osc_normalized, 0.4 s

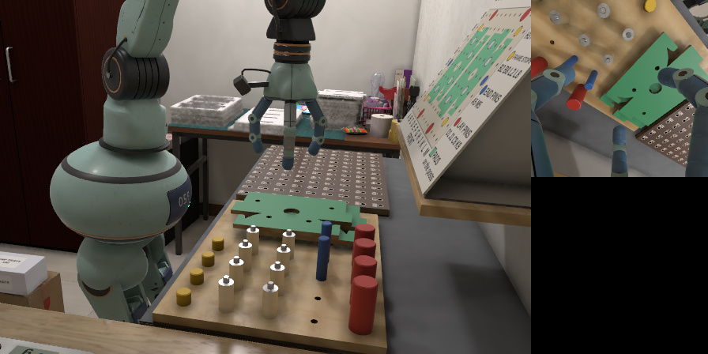R 392 -268 1091, 0 1 -100, -18 98 1, 96, tips 0 -60 147, 47 27 147, -47 27 147. Base. Camera 500 -1054 1311, -17 93 -32, 98 19 3

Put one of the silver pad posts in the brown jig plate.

[0.072, -0.094, -0.513, 0.000, 0.002, 0.178, 0.09, 0.000, 0.064, 0.000, -0.080, -0.043, 0.000, 0.080, -0.043, 0.000, 0.000, 0.000, 0.000]
